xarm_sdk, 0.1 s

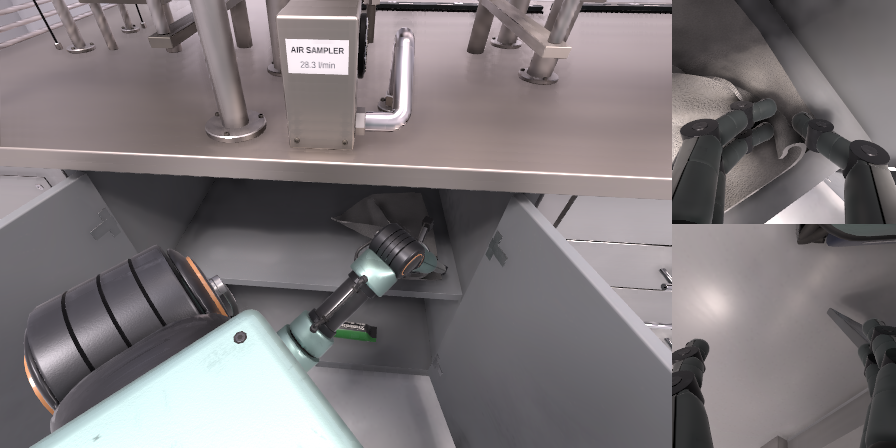R 328 -238 348, 0 0 -100, 0 100 0, 126, tips 0 -75 146, 12 74 147, -12 74 147. L 570 296 438, 67 10 -73, 20 -98 5, 14, tips 0 16 145, 12 -15 146, -12 -16 146. Head 50 44. Camera 104 63 1021, 46 55 -70, 76 -64 0
right.set_servo_cartesian([327.8, -237.6, 348.2, -180.0, -0.1, -180.0])
right.set_gripper_position(850)
right.move_thumb(0.0, -74.9, 145.6)
right.move_index(11.5, 73.6, 146.7)
right.move_middle(-11.5, 73.6, 146.7)
left.set_servo_cartesian([570.4, 295.8, 438.5, 175.9, -42.6, 14.3])
left.set_gripper_position(93)
left.move_thumb(0.0, 15.7, 144.7)
left.move_index(11.5, -14.5, 146.1)
left.move_middle(-11.5, -16.0, 146.2)
head.move(49.9, 44.1)

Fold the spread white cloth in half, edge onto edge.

right.set_servo_cartesian([327.8, -237.2, 348.5, -180.0, -0.1, -180.0])
left.set_servo_cartesian([572.0, 290.9, 438.4, 175.9, -42.6, 13.3])
left.set_gripper_position(330)
left.move_thumb(0.0, 34.7, 145.7)
left.move_index(11.5, -31.5, 147.1)
left.move_middle(-11.5, -38.0, 146.2)
